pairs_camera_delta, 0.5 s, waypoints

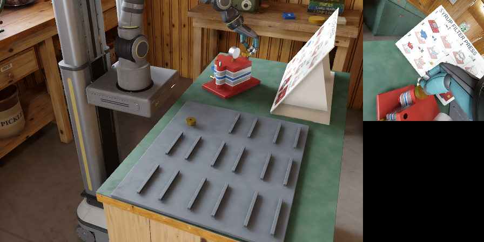R 254 -264 1376, 2 83 55, 97 12 -21, 0, tips 23 49 96, 17 43 103, 1 49 105. Base. Camera 657, -1 -84 -55

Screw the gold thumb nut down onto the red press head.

position x=-5 y=+2 z=-4 rotation rx=-0.1 ry=+12.5 rz=+9.4 thumb thumb_x=-5 thumb_y=+11 thumb_z=-6 index index_x=-1 index_y=-21 index_z=-12 middle middle_x=+3 middle_y=-14 middle_z=-6 | base forward=+0 left=+0 turn_left=+0.0
